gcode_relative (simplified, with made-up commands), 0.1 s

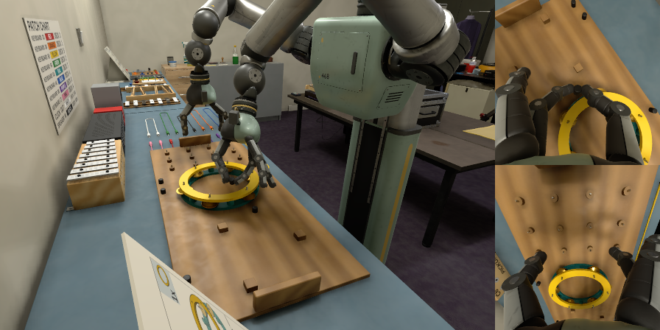R 506 -192 937, 0 0 -100, -100 9 0, 100, tips 0 -60 145, 23 100 131, 0 58 147, -23 103 129. L 548 149 931, 38 41 -83, 74 -67 1, 9, tips 0 14 144, 23 -78 145, 0 -12 146, -23 -89 140. Base. Camera 769 685 1239, -39 -81 -43, -90 44 0

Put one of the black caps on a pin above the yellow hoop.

T1 G91 G1 X0.0 Y0.0 Z0.0 A0.0 B0.0 C0.0 S100.6
T2 G91 G1 X4.4 Y-6.6 Z-1.1 A1.3 B-1.7 C-2.9 S0.0
